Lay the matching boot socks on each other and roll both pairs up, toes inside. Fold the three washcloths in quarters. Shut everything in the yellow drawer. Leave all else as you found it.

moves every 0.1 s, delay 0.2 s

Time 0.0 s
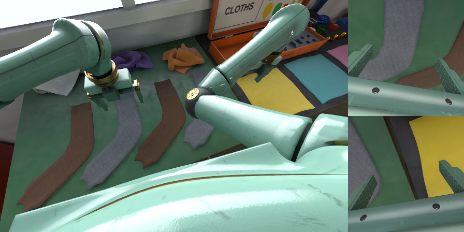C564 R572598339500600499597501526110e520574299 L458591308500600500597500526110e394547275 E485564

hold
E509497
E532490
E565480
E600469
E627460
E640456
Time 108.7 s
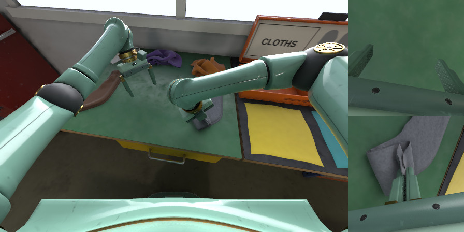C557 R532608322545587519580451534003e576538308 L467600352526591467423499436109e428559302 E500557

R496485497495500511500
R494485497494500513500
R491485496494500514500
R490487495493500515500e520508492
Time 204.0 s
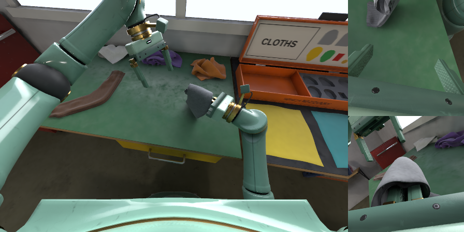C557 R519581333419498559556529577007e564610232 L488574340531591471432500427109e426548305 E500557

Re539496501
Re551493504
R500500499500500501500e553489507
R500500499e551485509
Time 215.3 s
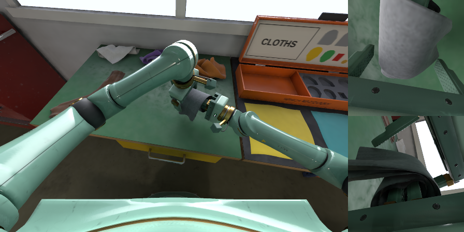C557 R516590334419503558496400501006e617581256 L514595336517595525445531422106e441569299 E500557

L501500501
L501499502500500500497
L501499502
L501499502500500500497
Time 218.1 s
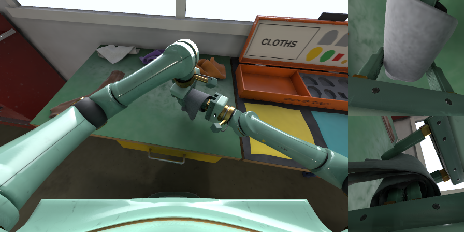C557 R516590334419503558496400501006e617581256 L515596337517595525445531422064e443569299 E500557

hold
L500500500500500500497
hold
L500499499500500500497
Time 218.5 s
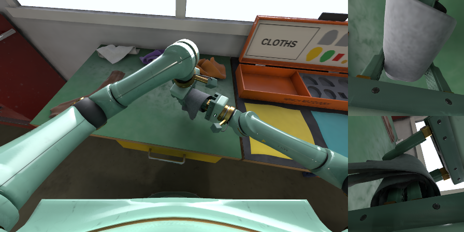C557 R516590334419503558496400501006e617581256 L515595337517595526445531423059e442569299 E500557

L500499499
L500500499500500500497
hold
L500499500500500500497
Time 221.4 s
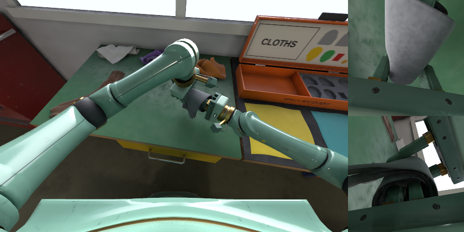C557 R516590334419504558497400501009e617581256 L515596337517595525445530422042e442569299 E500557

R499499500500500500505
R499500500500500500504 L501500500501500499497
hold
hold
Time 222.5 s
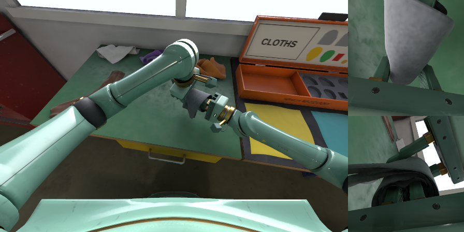C557 R516590334419504558496400501011e617581256 L515595337517595525445531422040e442569299 E500557

R504499496
R505500495
R505500495 L500500500500500500497
R505500496
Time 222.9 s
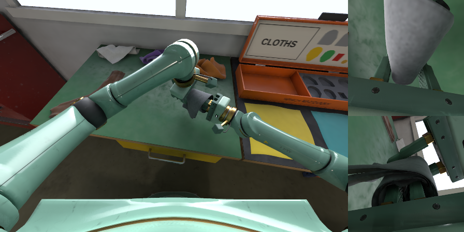C557 R518590333419504558496400501012e618580255 L515595337517595525445531422039e442569299 E500557

R505499497501499500500 L500499500500500500497
R505499496
R505500496 L500499500500500500497
R504500496 L500500499
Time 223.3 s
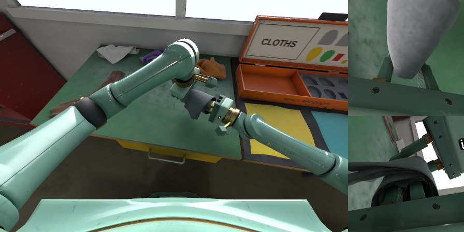C557 R520590331418503558496400500012e619581252 L515595337517595525445531422034e442569299 E500557

R504499497 L500500499500500500497
R503499497
R502499498 L500499500501500500497
hold
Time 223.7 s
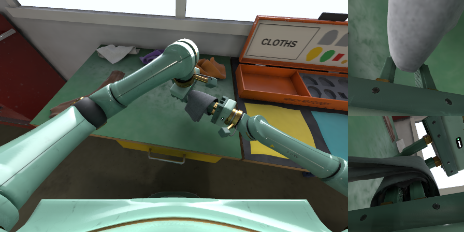C557 R522590330418503558496400500012e620581250 L515596337517595525445531422029e442569299 E500557

R501499499 L500500499500500500497
hold
L500500499500500500497
L500499500
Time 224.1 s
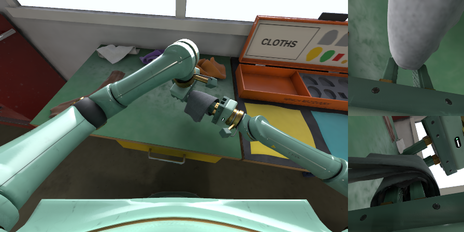C557 R523590330418503558496400500012e620580249 L515596337517595526445531422023e442569299 E500557

L499499500500500500497
L499499500500500500519
L499500499
L499500498500500500540
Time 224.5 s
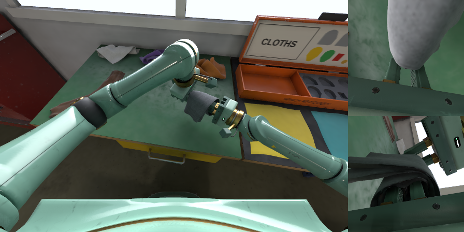C557 R523590329418503558496400500012e621580249 L515596337517595525445531422017e442569299 E500557

L497500498500500500540
L497499498500500500532
L497499498
hold
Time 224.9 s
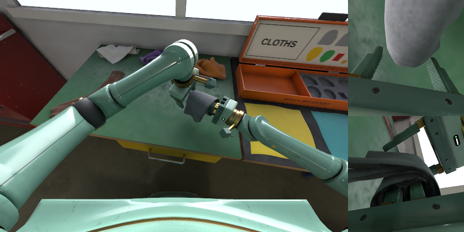C557 R523590330418503558496400500012e620580249 L514596337517595526445531422093e441569299 E500557

hold
hold
hold
L502500498
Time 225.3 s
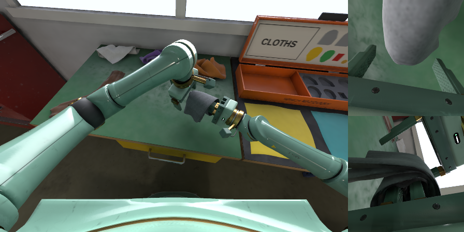C557 R523590329418503558496400500012e621580249 L514596336517595526445531422100e441569299 E500557

L505500496500500500504
L509499493
L511499491500500500497
L512499491e511502499
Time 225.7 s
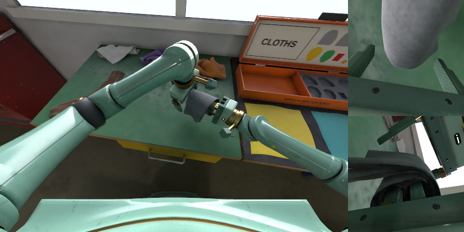C557 R523590329418503558496400500012e621580249 L515596336517595525445531422104e441569299 E500557

L512499491
L513499491
L512499491
L510499493
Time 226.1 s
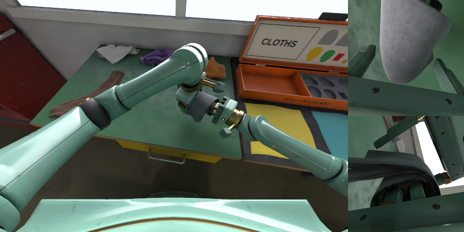C557 R523590329418503558496400500012e621580249 L520595332517595525445531422101e446569299 E500557

L507499495500500500504
hold
hold
L500500499500500500497
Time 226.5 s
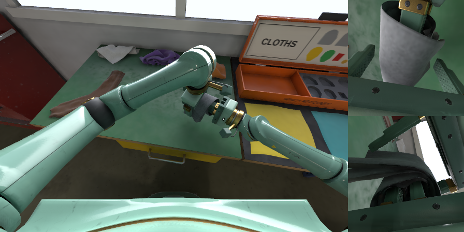C557 R523590329418503558496400500012e621580249 L524595329517595525445531422105e449569299 E500557

hold
hold
hold
hold
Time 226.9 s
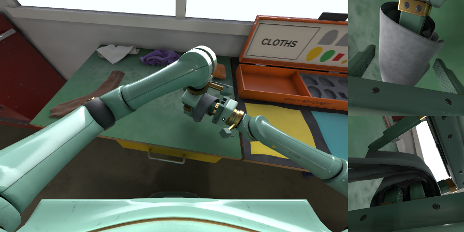C557 R523590329418503558496400500012e621580249 L524595329517595525445531422102e449569299 E500557

L501499500500500500494
L501499501
L502499501500500500494
L502499501
L502499501500500500494
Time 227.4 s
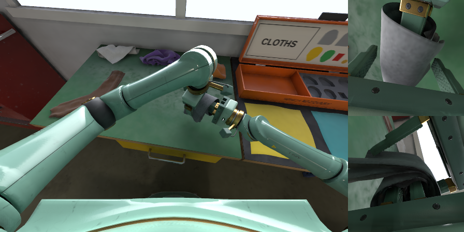C557 R523590329418503558496400500012e621580249 L524595330517595525445530422090e449569299 E500557

L501500501
L501500501500500500494
hold
L501499500501500500494
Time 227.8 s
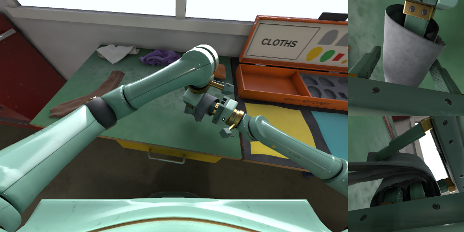C557 R523590329418503558496400500012e621580249 L525595330517595525445530422078e450568299 E500557

hold
L500500499500500500494
L499500499
L499500500500500500494
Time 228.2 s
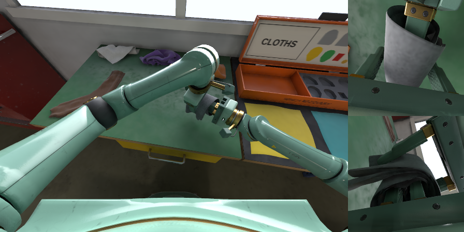C557 R523590329418503558496400500012e621580249 L525595330517595526445531422066e451568299 E500557

hold
L500499500500500500494
hold
L500499499500500500494
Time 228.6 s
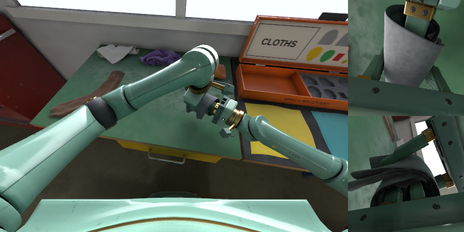C557 R523590329418503558496400500012e621580249 L525595330517595526445531422054e451568299 E500557

hold
R499500499 L500500500500500500494
hold
L500499500500500499494
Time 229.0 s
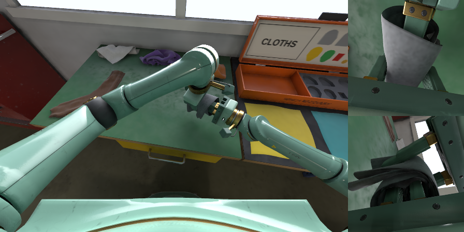C557 R523589330418503558496400500012e621580249 L525595330517595525445530422046e451568299 E500557

hold
hold
L500499500501500500500
L500499500501500500494
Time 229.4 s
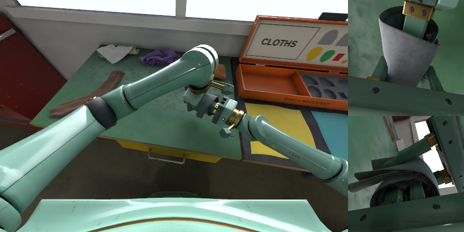C557 R523590330419503558496400500012e621580249 L525595330517595524445530422044e450568299 E500557

hold
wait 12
R501500498
R502500497
R503499496
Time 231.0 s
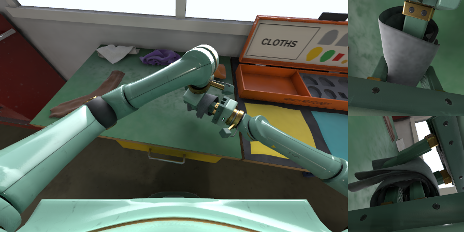C557 R523590330419503558496400499012e621580249 L525595330516596524445529422043e451568299 E500557

R504499496
R505499495 L499499502
R506499495
R506500494 L498499503502500500504
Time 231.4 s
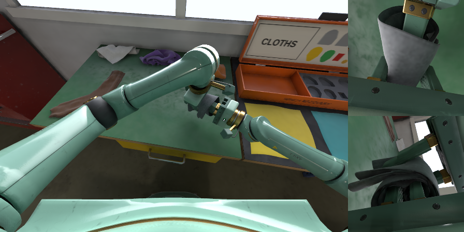C557 R524589329419503558496400500011e621580248 L526595330517596524445530422043e451568299 E500557

R507500494
R507500494
R506499494 L497499503501499500504
R505500495
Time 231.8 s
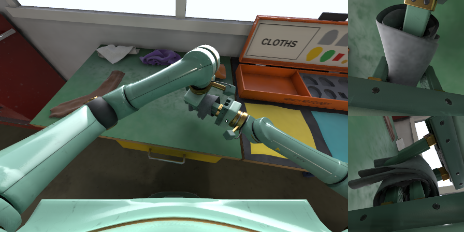C557 R526589328419503558496400500011e622580246 L526595330517595525444530423042e451568299 E500557

R504500496 L497500503501499500504
hold
hold
L497499502501500500504
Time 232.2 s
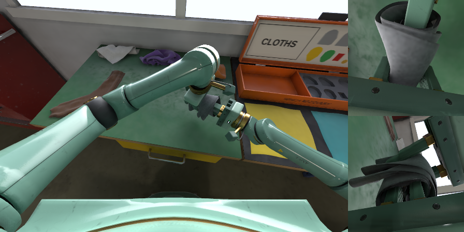C557 R527589327419503558496400500011e622580244 L526595330517595524445530422040e451568299 E500557

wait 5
R502500498503500497503
R502500498508500494497
R501500498510499493500
R501500498511499493500 L498499502501499500504
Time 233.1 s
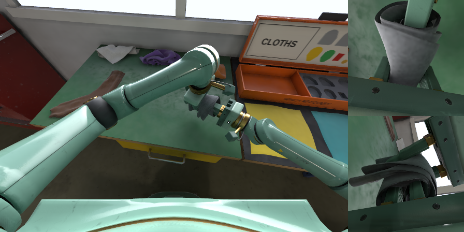C557 R527589327419503558494400498012e622580244 L526595330517596524444530422040e451568299 E500557

R501500498511500492500e501499499
R500500498511500492500 L499500501501500500504
R500500498511499492500
R500500499510499492500 L499499501500500500504
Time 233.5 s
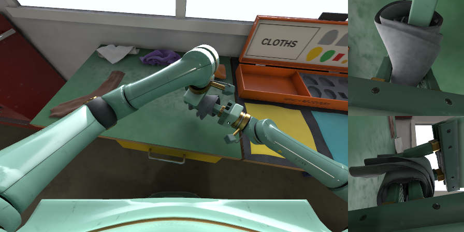C557 R527589327419503558484403482009e622580243 L525595330517595525445530422036e451568299 E500557

R500500499507499495504
L500499501500500500504
R499500498500500500497
R499499498500500500500 L500499500500499500504
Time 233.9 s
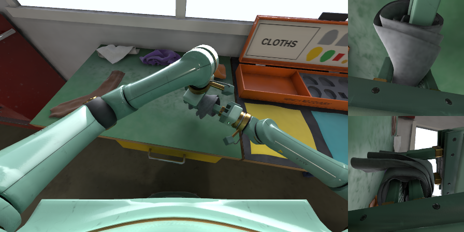C557 R527589327419503558475408469012e622580243 L525595330517595525444531423032e450568299 E500557

hold
hold
hold
R499500499500499500496
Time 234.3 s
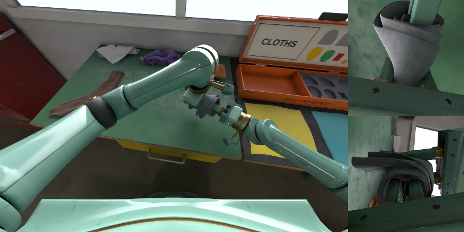C557 R527589327419503558474409469010e622580242 L525595330517595525445530422031e450568299 E500557

R499500499500499500497
hold
R500499499500500500500 L500499500500500500500
hold
L500500500500500500504
R500500500500500500504
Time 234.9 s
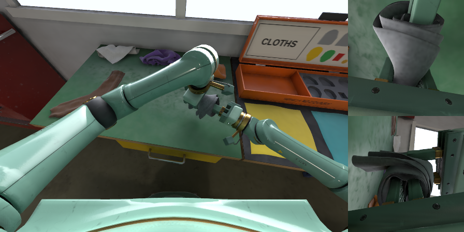C557 R527589327419503558474409468008e622581242 L525595330517595525445530422030e450568299 E500557

hold
R499499499500500500497
L500499499
hold
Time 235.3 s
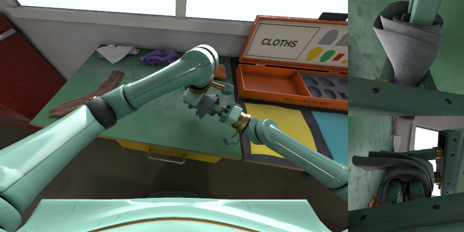C557 R527589327419503558474409468012e622581242 L525595330517595525445530422029e450568299 E500557

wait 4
R500500499500499500503
R502500499
R503500498 L500500500500500500504
R504500497 L500500500
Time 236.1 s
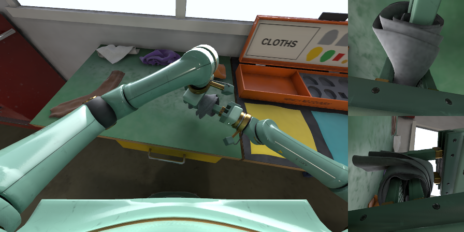C557 R527589327419503558474409468012e622580242 L525595330516595525445530422029e450568299 E500557

R504499496 L500500500500500500504
R504499496 L500499500501500500504
R503499496 L499499500501500500504
R503500497 L499500500500500500504
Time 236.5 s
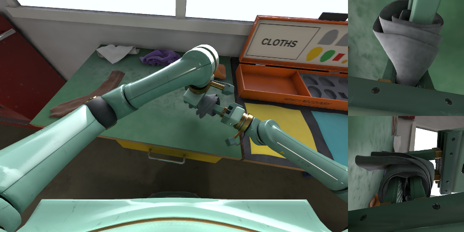C557 R529589326418503558474409468013e622580241 L525595330516596525444530422024e451568299 E500557

L499500500500499500504
hold
L500499500500500500504
hold
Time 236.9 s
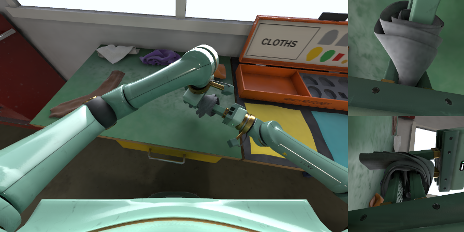C557 R530589325418503558474409468013e623580239 L525595330516595525445530422019e450568299 E500557

hold
hold
R501499497
R502498496
R504498495
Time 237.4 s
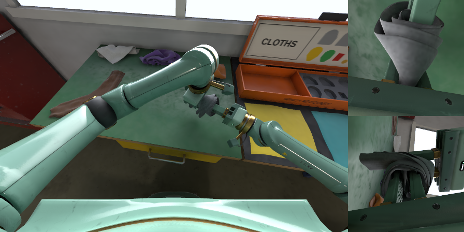C557 R530589325418503558474409468013e623580239 L525595330516596525445530422019e450568299 E500557

R506499496
R506500496 L500500500500500500504
R506500496
R506499496
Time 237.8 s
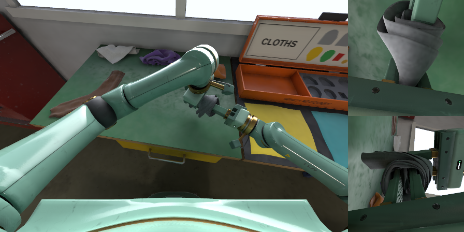C557 R532589323418503558474409468013e624579237 L525595330516595525445530422018e450568299 E500557

R506499495 L500499499
R505500495
R505499495
R505499495
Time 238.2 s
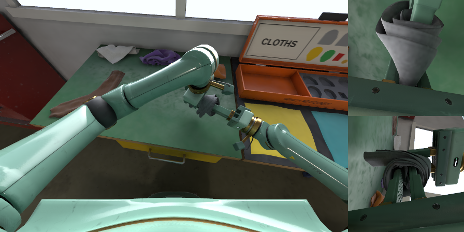C557 R534589322418503558474409468013e624579234 L525595330516596525445530422018e451568299 E500557

R506499496
R504499497
R503499498
hold
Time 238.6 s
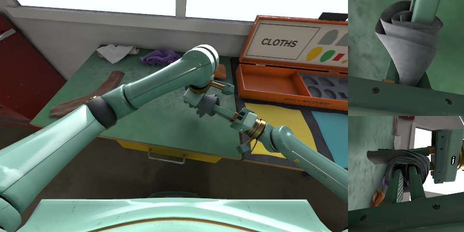C557 R537589320418503558474409468013e625578231 L525595330516596525445530422018e451568299 E500557

hold
hold
R500500499
R503499497
R507497494
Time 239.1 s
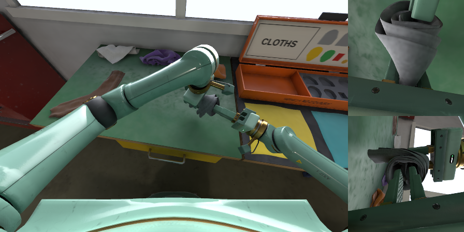C557 R537589320418503558474409468013e625578230 L525595330516596525445530422018e451568299 E500557

R512496491
R515495490
R515494489
R513493490
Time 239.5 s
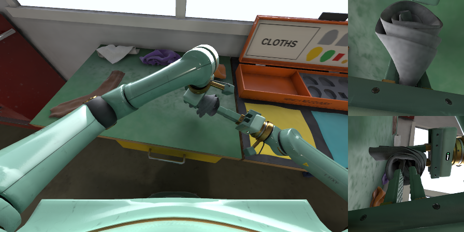C557 R541588317418503558474409468013e626576227 L525595330516596525445530422018e451568299 E500557

R511495492
R508497494
R504498497
hold
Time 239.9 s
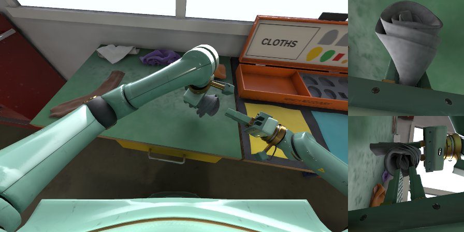C557 R547586313418503558474409468013e628573220 L525595330516596525445530422018e451568299 E500557

hold
R500500500500501500500
hold
R500499499
hold
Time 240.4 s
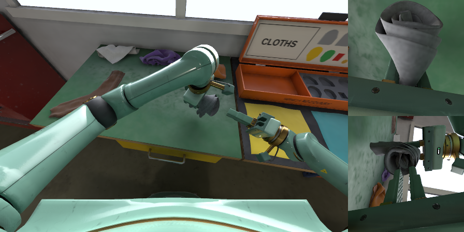C557 R547586313419503558474409468013e628572219 L525595330516596525445530422018e451568299 E500557

R500499499500500500511
R503499497 L502500501500502500500
R508499494500500500518 L506500503500505501500
R513498490 L510500506499508501500
